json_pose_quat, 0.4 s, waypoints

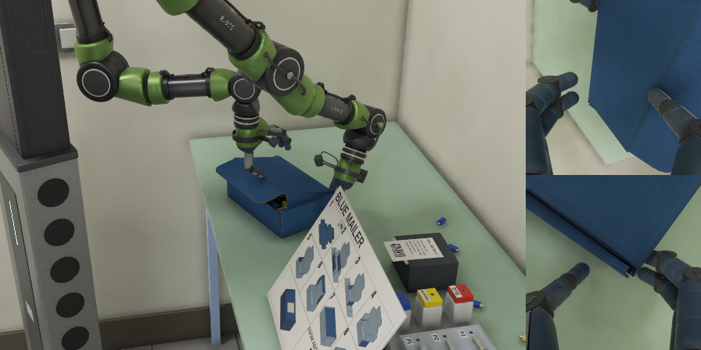R 562 -142 54, -4 35 -93, 70 67 22, 52, tips 0 -35 145, 12 34 147, -12 34 147. L 450 -35 163, 60 11 -80, -78 -14 -60, 76, tips 0 47 145, 12 -46 147, -12 -46 146. Base. Camera -459 -1439 1043, 47 74 -48, 85 -53 0
{"right": {"position": [0.562, -0.142, 0.054], "rotation": [0.088, -0.371, -0.911, -0.158], "gripper": 0.052, "thumb": [0.000, -0.035, 0.145], "index": [0.012, 0.034, 0.147], "middle": [-0.012, 0.034, 0.147]}, "left": {"position": [0.450, -0.035, 0.163], "rotation": [0.245, -0.726, 0.610, -0.205], "gripper": 0.076, "thumb": [0.000, 0.047, 0.145], "index": [0.012, -0.046, 0.147], "middle": [-0.012, -0.046, 0.146]}, "base": [0.000, 0.000, 0.000]}

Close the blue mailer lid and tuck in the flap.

{"right": {"position": [0.561, -0.142, 0.054], "rotation": [0.089, -0.371, -0.911, -0.158]}, "left": {"position": [0.452, -0.035, 0.160], "rotation": [0.246, -0.725, 0.609, -0.207]}}
